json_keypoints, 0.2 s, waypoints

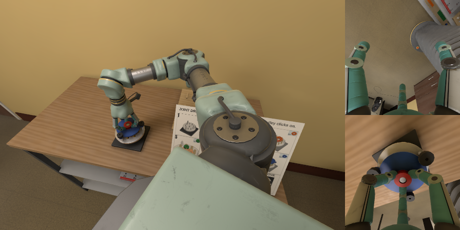R 462 -315 97, 1 -1 -100, -79 61 -1, 28, tips 0 -21 146, 20 11 145, -19 12 145. L 344 293 384, 0 0 -100, 0 -100 0, 142, tips 0 82 147, 71 -41 147, -71 -41 147. Base. Head -58 48. Camera 64 -65 632, 35 -57 -74, -85 -53 0
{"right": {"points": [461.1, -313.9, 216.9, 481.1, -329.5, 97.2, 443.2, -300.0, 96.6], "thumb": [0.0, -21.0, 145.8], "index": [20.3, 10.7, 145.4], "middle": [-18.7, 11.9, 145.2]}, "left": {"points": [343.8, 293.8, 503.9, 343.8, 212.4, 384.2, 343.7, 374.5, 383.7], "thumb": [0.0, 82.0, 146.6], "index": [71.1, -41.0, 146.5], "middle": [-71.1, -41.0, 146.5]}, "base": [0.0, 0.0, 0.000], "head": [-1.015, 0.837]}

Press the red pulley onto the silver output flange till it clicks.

{"right": {"points": [461.0, -313.9, 205.7, 474.2, -324.7, 85.8, 448.0, -304.5, 85.6], "thumb": [0.0, -13.4, 143.2], "index": [9.3, 5.7, 141.4], "middle": [-11.0, 6.4, 141.8]}, "left": {"points": [345.6, 292.9, 503.7, 345.5, 211.7, 383.8, 345.4, 373.8, 383.6]}, "head": [-1.013, 0.837]}
